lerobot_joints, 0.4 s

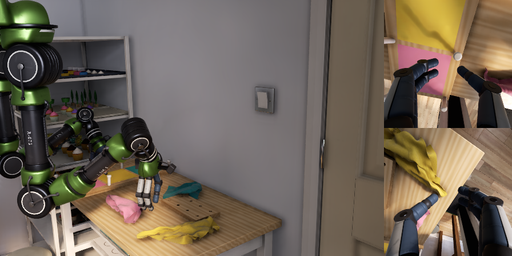R joints 42 -9 137 41 -110 126, 339 -366 924, 0 0 -100, -84 -54 0, 38, tips 0 -28 145, 12 27 146, -12 27 147. L joints 4 -8 126 -141 104 -72, 420 185 869, 9 5 -99, 17 -99 -4, 35, tips 0 26 145, 12 -26 146, -12 -26 146. Torso joints 599. Base. Camera -204 -1303 1383, 59 78 -21, 80 -60 -3
{"right_j1.pos": 42.5, "right_j2.pos": -9.1, "right_j3.pos": 137.4, "right_j4.pos": 41.3, "right_j5.pos": -110.4, "right_j6.pos": 126.1, "right_grip.pos": 30, "right_thumb_x.pos": 0.0, "right_thumb_y.pos": -28.0, "right_thumb_z.pos": 145.4, "right_index_x.pos": 11.5, "right_index_y.pos": 27.3, "right_index_z.pos": 146.2, "right_middle_x.pos": -11.5, "right_middle_y.pos": 27.2, "right_middle_z.pos": 146.5, "left_j1.pos": 4.1, "left_j2.pos": -7.7, "left_j3.pos": 126.0, "left_j4.pos": -141.4, "left_j5.pos": 104.5, "left_j6.pos": -71.9, "left_grip.pos": 28, "left_thumb_x.pos": 0.0, "left_thumb_y.pos": 26.4, "left_thumb_z.pos": 144.8, "left_index_x.pos": 11.5, "left_index_y.pos": -26.2, "left_index_z.pos": 146.4, "left_middle_x.pos": -11.5, "left_middle_y.pos": -25.7, "left_middle_z.pos": 146.3, "t1.pos": 599.4, "forward.pos": 0.0, "left.pos": 0.0, "turn_left.pos": 0.0}

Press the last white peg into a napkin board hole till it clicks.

{"right_j1.pos": 42.6, "right_j2.pos": -9.2, "right_j3.pos": 137.5, "right_j4.pos": 41.4, "right_j5.pos": -110.4, "right_j6.pos": 126.1, "right_grip.pos": 30, "right_thumb_x.pos": 0.0, "right_thumb_y.pos": -27.9, "right_thumb_z.pos": 145.4, "right_index_x.pos": 11.5, "right_index_y.pos": 27.2, "right_index_z.pos": 146.2, "right_middle_x.pos": -11.5, "right_middle_y.pos": 26.5, "right_middle_z.pos": 146.6, "left_j1.pos": 8.2, "left_j2.pos": -1.0, "left_j3.pos": 118.8, "left_j4.pos": -136.8, "left_j5.pos": 110.0, "left_j6.pos": -70.4, "left_grip.pos": 28, "left_thumb_x.pos": 0.0, "left_thumb_y.pos": 26.5, "left_thumb_z.pos": 144.8, "left_index_x.pos": 11.5, "left_index_y.pos": -26.1, "left_index_z.pos": 146.4, "left_middle_x.pos": -11.5, "left_middle_y.pos": -24.9, "left_middle_z.pos": 146.3, "t1.pos": 599.4, "forward.pos": 0.0, "left.pos": 0.1, "turn_left.pos": 0.0}
